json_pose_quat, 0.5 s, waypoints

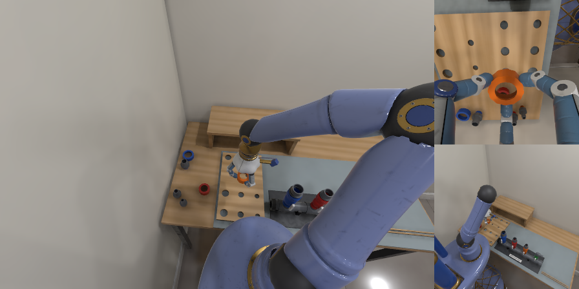R 369 93 206, 1 -1 -100, -85 53 -1, 40, tips 0 -29 145, 24 13 145, -24 14 145. Base. Camera 15 159 842, 61 6 -79, 10 -100 0
{"arm": {"position": [0.369, 0.093, 0.206], "rotation": [0.003, -0.485, 0.874, -0.005], "gripper": 0.040, "thumb": [0.000, -0.029, 0.145], "index": [0.024, 0.013, 0.145], "middle": [-0.024, 0.014, 0.145]}, "base": [0.000, 0.000, 0.000]}

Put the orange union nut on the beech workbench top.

{"arm": {"position": [0.384, 0.281, 0.143], "rotation": [0.005, -0.439, 0.899, 0.002], "gripper": 0.025, "thumb": [0.000, -0.003, 0.133], "index": [-0.005, -0.008, 0.126], "middle": [0.005, -0.003, 0.128]}}
